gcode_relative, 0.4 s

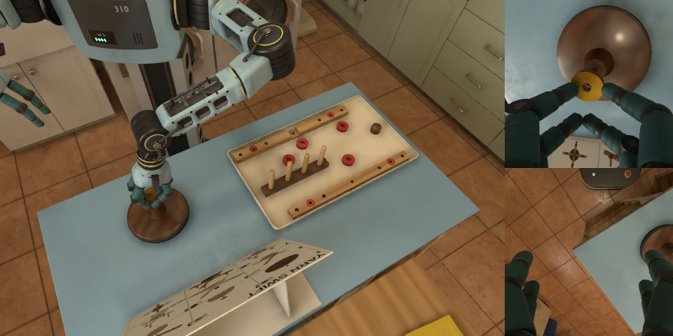R 411 -158 1106, 0 0 -100, 0 100 0, 112, tips 19 -66 131, 19 66 131, -19 66 131, -19 -66 131. L 505 133 923, 18 -17 -97, -41 88 -23, 22, tips 19 20 131, 19 -18 130, -19 -14 128, -19 1 127. Base. Camera 903 401 1689, -55 -3 -83, -6 100 1

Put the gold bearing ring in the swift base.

T2 G91 G1 X0.2 Y-0.9 Z-3.4 A0.0 B0.0 C0.0 S7.7
